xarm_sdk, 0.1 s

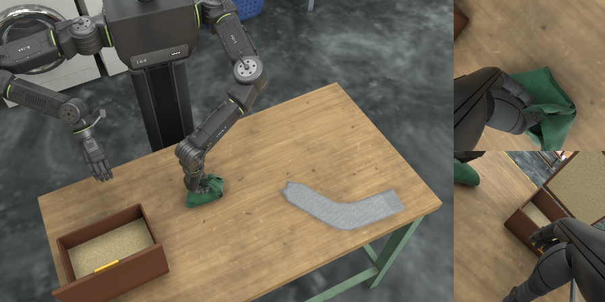R 391 -266 132, 5 1 -100, 98 21 5, 79, tips 12 -6 105, 18 85 105, 3 85 105, -11 86 102, -23 85 87. L 504 31 60, -7 64 -77, -7 77 64, 0, tips 13 -35 103, 18 -46 105, 3 -46 105, -11 -41 102, -24 -43 92. Base. Camera 1287 -103 1309, -57 15 -81, 30 95 -3
right.set_servo_cartesian([391.4, -266.3, 132.3, 177.0, 0.3, 102.2])
right.set_gripper_position(829)
right.move_thumb(12.1, -6.1, 104.5)
right.move_index(17.8, 85.2, 105.4)
right.move_middle(3.3, 85.0, 105.3)
right.move_ring(-10.8, 85.7, 102.3)
right.move_little(-23.4, 84.7, 87.5)
left.set_servo_cartesian([503.8, 30.7, 60.3, 140.3, -0.4, -174.2])
left.set_gripper_position(0)
left.move_thumb(12.6, -35.0, 103.2)
left.move_index(17.9, -46.1, 105.1)
left.move_middle(3.0, -45.6, 104.5)
left.move_ring(-10.5, -41.3, 102.0)
left.move_little(-23.6, -42.8, 92.0)
base.move(0.0, 0.0, 0.0)

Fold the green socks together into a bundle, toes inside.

right.set_servo_cartesian([391.5, -266.5, 132.2, 177.0, 0.3, 102.2])
right.set_gripper_position(830)
right.move_thumb(12.1, -6.1, 104.6)
right.move_index(17.7, 85.1, 105.5)
right.move_middle(3.4, 85.7, 105.3)
right.move_ring(-10.8, 85.9, 102.2)
right.move_little(-23.3, 84.7, 88.3)
left.set_servo_cartesian([504.7, 20.6, 49.4, 135.3, 0.1, -174.2])
left.move_thumb(13.7, -46.0, 98.7)
left.move_index(17.1, -38.4, 102.2)
left.move_middle(3.2, -43.4, 103.6)
left.move_ring(-10.5, -41.8, 101.8)
base.move(-0.1, 0.1, 0.0)
